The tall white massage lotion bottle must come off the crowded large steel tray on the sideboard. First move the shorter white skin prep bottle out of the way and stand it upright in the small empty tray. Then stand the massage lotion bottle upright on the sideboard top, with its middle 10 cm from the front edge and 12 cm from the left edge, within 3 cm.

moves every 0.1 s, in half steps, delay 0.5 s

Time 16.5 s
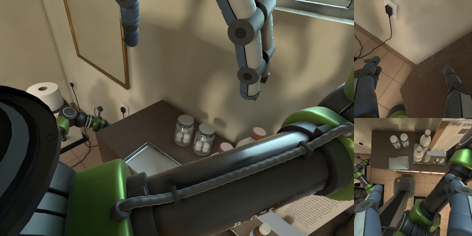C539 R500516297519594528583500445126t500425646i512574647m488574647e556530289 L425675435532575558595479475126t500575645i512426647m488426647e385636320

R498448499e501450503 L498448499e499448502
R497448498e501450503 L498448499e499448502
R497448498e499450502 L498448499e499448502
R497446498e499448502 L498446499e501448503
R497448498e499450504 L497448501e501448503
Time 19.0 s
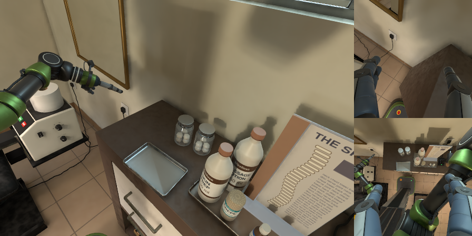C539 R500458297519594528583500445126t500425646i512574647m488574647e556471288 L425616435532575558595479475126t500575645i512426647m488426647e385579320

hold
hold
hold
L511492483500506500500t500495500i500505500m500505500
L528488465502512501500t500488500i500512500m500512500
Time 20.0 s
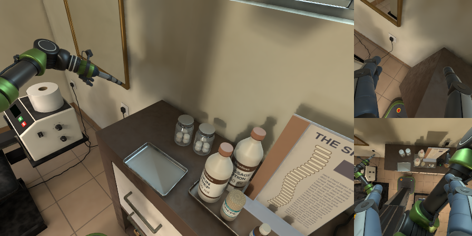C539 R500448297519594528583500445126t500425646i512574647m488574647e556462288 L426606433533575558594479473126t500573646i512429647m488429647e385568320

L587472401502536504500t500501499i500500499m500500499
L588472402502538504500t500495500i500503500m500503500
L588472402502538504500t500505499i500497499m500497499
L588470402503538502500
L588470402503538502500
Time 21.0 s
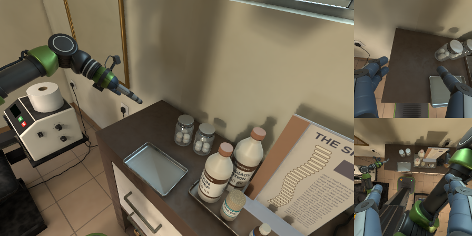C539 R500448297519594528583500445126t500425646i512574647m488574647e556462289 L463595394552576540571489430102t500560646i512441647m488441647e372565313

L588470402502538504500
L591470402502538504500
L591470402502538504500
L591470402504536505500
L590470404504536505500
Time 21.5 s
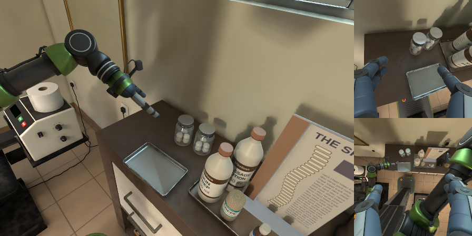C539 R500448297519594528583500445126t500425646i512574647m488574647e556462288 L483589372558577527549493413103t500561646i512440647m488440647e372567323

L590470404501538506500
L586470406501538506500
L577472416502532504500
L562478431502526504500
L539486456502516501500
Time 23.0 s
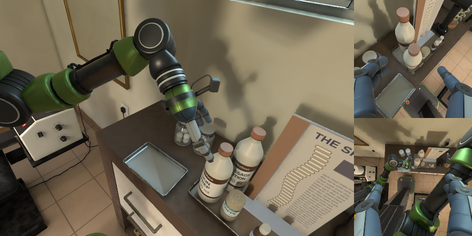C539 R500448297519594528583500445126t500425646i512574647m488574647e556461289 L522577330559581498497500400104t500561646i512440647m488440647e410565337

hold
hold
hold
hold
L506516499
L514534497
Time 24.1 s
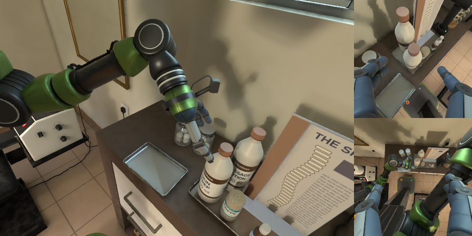C539 R500448297519594528583500445126t500425646i512574647m488574647e556461288 L522578330559581498497500400104t500561646i512440647m488440647e410566337

L530568498
L520550499
L513536499
L506522499
hold
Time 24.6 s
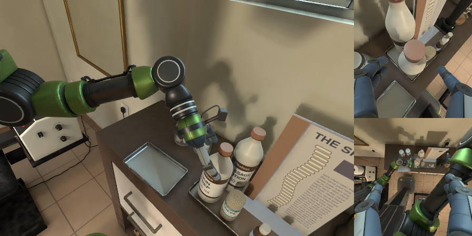C539 R500448297519594528583500445126t500425646i512574647m488574647e556461288 L531597329559581498497500400104t500561646i512440647m488440647e413565337

hold
hold
Lt500496500i500504500m500504500
Lt500488500i500512500m500512500
Li500512500m500512500
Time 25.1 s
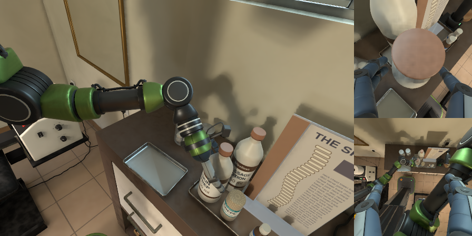C539 R500448297519594528583500445126t500425646i512574647m488574647e556461288 L535607329559581498497500400104t500561646i512440647m488440647e417563337

Lt500489500i500512500m500512500
Lt500489500i500512500m500512500
Lt500488500i500512500m500512500
Lt500488500i500506500m500501500
Lt500496500m500504500
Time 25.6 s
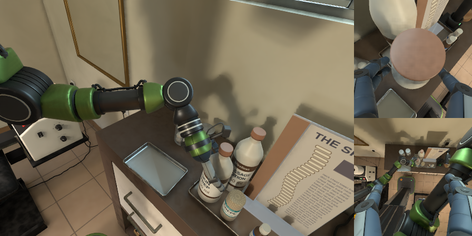C539 R500448297519594528583500445126t500425646i512574647m488574647e556461288 L535607329559581498497500400090t500554646i512447647m488447647e417563337

Lt500487498i500510499m500511499
Lt500479496i500519498m500520498
Lt500478496
Lt500477495i500522497m500522497
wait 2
L494480501500500500500
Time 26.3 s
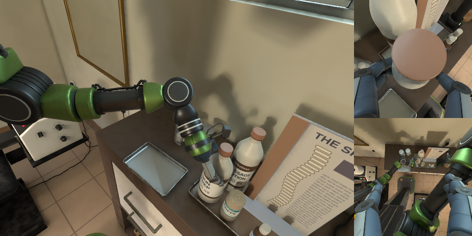C539 R500448297519594528583500445126t500425646i512574647m488574647e556461288 L535607329559581498497500400069t500543646i512457647m488456647e417563337

L492462502
L488438504
L487426506
L488438504
hold
hold
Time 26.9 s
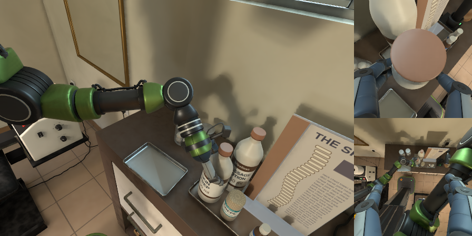C539 R500448297519594528583500445126t500425646i512574647m488574647e556461288 L535606329559581499498500400067t500542645i512457647m488457647e417563337

L496494499
hold
L492494502
L478494507500498500500
L458494516500496500500
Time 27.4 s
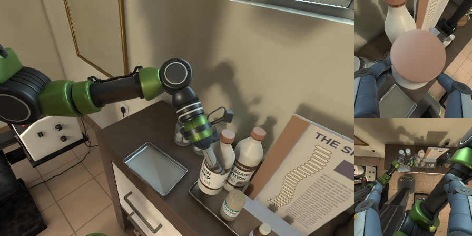C539 R500448297519594528583500445126t500425646i512574647m488574647e556461288 L534595330559581499498500400067t500542645i512458647m488457647e416564337

L432494527500494500500
L411492537500492500500
L395494543500490500500
L387494548500488500500
L384494548502488501500
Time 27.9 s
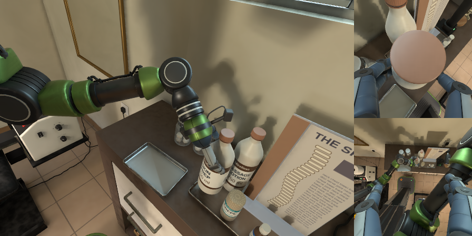C539 R501448297518594528583500445126t500425646i512574647m488574647e556461288 L533595330559581499498500400067t500542645i512458647m488457647e415564337

L385496547502488501500
L389506544502490501500
L398520543500490500500
L421538532
L451548520
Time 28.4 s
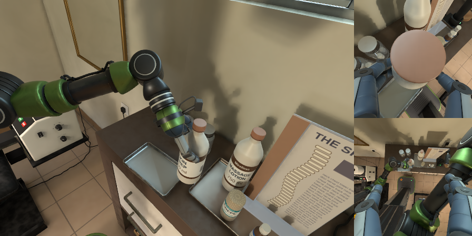C539 R500448297519594528583500445126t500425646i512574647m488574647e556461288 L515595339558581502504500400067t500542645i512458647m488457647e398568336

L476544508
L489532502
L494522501
L496516499
hold
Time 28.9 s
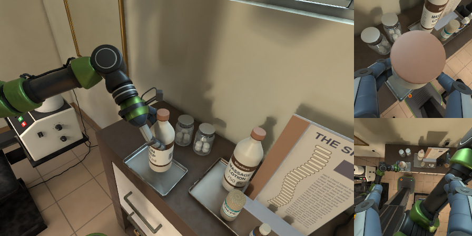C539 R500448297519594528583500445126t500425646i512574647m488574647e556461288 L492598348558581507512500401067t500542645i512458647m488457647e379568331

hold
L494500498
L496500499
hold
L498502499t500482497i500516498m500516498
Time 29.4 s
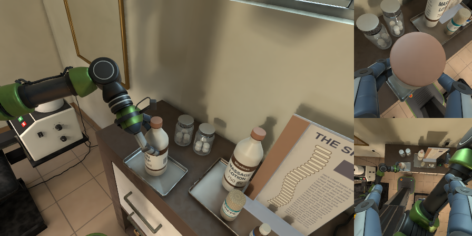C539 R501448297518594528583500445126t500425646i512574647m488574647e556461288 L490606350558581507512500401067t500542645i512458647m488458647e376568329

Lt500494500i500505500m500505500
L496500499t500501500i500499500m500499500
L494496498t500502500i500498500m500498500
L493496500t500503500i500497500m500497500
L496496499t500504500i500496500m500496500
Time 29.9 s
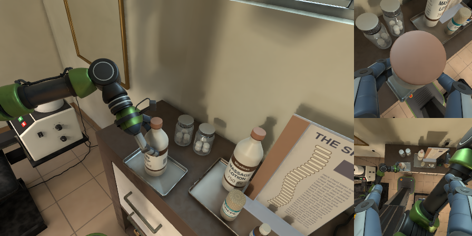C539 R500448297519594528583500445126t500425646i512574647m488574647e556461288 L490607350558581507512500401067t500542645i512458647m488457647e376568329

Lt500513500i500488500m500488500
Lt500516500i500485500m500486500
Li500488500
hold
L496494499t500502500
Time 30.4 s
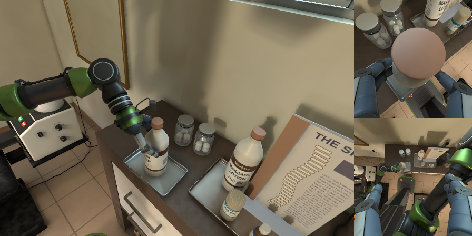C539 R500448297519594528583500445126t500425646i512574647m488574647e556462288 L489606350558581507512500401073t500545645i512455647m488455647e376568329

L488478500
L481456497
L478426497
L485400497501502498500
L509386494501504498500
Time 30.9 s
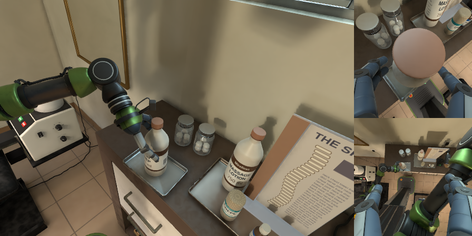C539 R500448297519594528583500445126t500425646i512574647m488574647e556462288 L489606350558581507512500401103t500561645i512440647m488441647e376568329

L538388489501504498500
L575410485499504497500
L601434481499504497500
L619456476499506497500
L626468473
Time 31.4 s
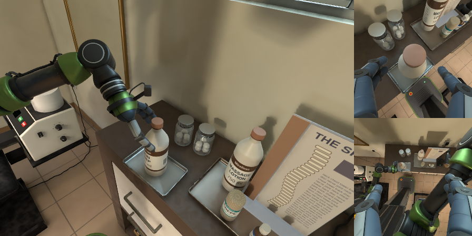C539 R500448297519594528583500445126t500425646i512574647m488574647e556462288 L486592349558581507511500401104t500561645i512440647m488441647e375568328

L626476473499506497500
L626478473
L623480473499506497500
L620480474499506497500
L606484477
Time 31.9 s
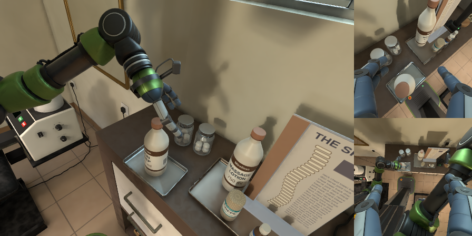C539 R500448297519594528583500445126t500425646i512574647m488574647e556462289 L506576345559580505508500400104t500561645i512440647m488441647e394568336

L589486482499504497500
L555490489
L525494495
hold
hold
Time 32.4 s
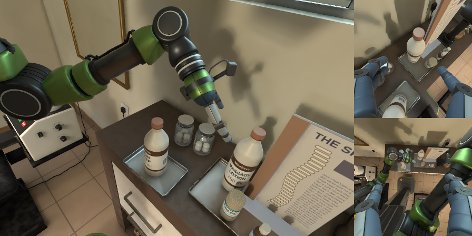C539 R500448297519594528583500445126t500425646i512574647m488574647e556461288 L534572339560580502504500400104t500561645i512440647m488441647e419562340

L494498501501500498500
hold
hold
L506514502
L513532502
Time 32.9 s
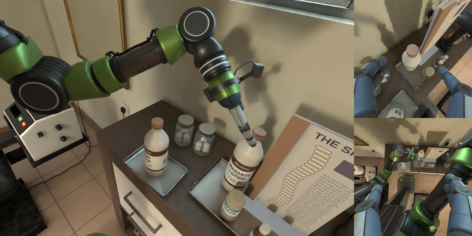C539 R500448297519594528583500445126t500425646i512574647m488574647e556461288 L544570337561579501503500400104t500561645i512440647m488441647e430558341

L525558502
L532576502
L537590503
L538592504
L532582502
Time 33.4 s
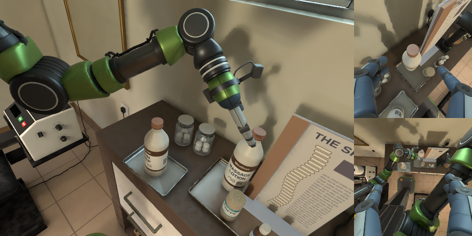C539 R500448297519594528583500445126t500425646i512574647m488574647e556461288 L545572338561579502503500400104t500561645i512440647m488441647e430558341

L527566503
L518548502
L512534500
L506518499
hold
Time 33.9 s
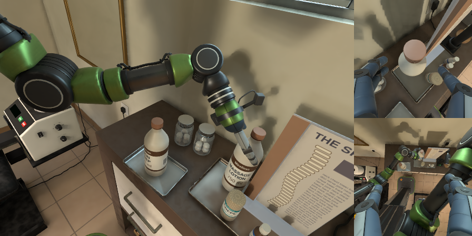C539 R500448297519594528583500445126t500425646i512574647m488574647e556461288 L553590338561579502503500400104t500561645i512440647m488441647e433556341

hold
hold
Lt500495500i500503499m500504500
Lt500487500i500511499m500512500
hold
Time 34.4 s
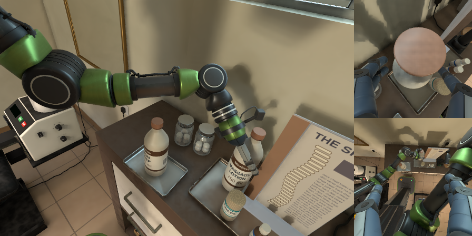C539 R500448297519594528583500445126t500425646i512574647m488574647e556461288 L557599338561579502503500400104t500561645i512440647m488441647e436554341

Lt500488500i500512500m500512500
Lt500488500i500513500m500512500
Lt500488500i500513500m500512500
Lt500494500i500512500m500511500
Lt500492499i500505500m500505499
Lt500482498i500511500m500512499
Lt500474495i500516498m500517497
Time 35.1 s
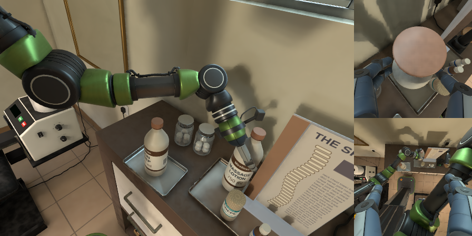C539 R500448297519594528583500445126t500425646i512574647m488574647e556461288 L557599338561579502503500400080t500549645i512450646m488452647e437553341

Li500517498
Lt500474495i500520497m500520497
Lt500475495
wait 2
L493482503
L491464503
L489438505
L489424505
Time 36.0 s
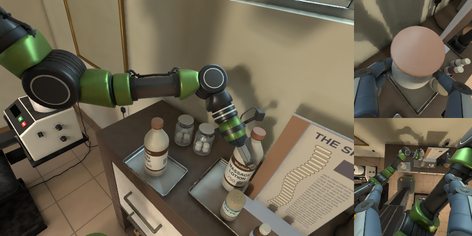C539 R500448297519594528583500445126t500425646i512574647m488574647e556461288 L557599338561579502503500400068t500542645i512457647m488457647e437554341

L488436504
hold
hold
hold
hold
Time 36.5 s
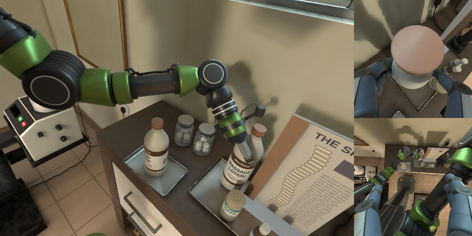C539 R501448297518594528583500445126t500425646i512574647m488574647e556461288 L556595339561579502503500400068t500542645i512457647m488457647e436554341

hold
L485476505500498500500
L472456513500494500500
L456430524499492497500
L440414532500490500500
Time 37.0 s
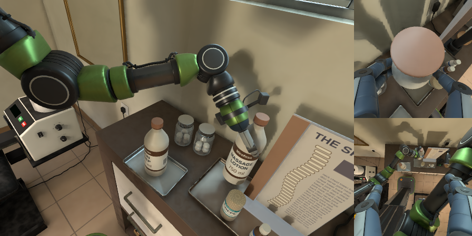C539 R500448297519594528583500445126t500425646i512574647m488574647e556461288 L555588339561579502503500400068t500542645i512457647m488457647e436554342

L425410541500488500500
L414412551500486500500
L402428558500484500500
L394442562500484500500
L389462566500486500500
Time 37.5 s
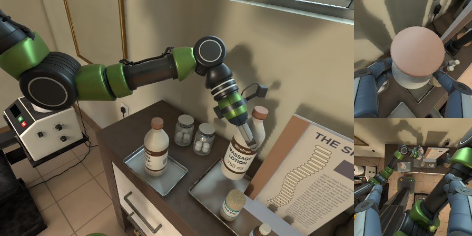C539 R501448297518594528583500445126t500425646i512574647m488574647e556461288 L552582342561579503505500400068t500542645i512457647m488457647e433556342

L386476568500486500500
L383488569502486501500
L383494569501484503500
L383498569501484503500
L384500567499484502500
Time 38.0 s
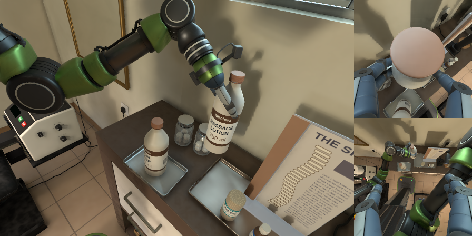C539 R500448297519594528583500445126t500425646i512574647m488574647e556461288 L534566353561579509516500401068t500542645i512457647m488457647e423561344

L382506566500486500500
L381514561500486500500
L380528555502486501500
L383542547502486501500
L389560534502484501500
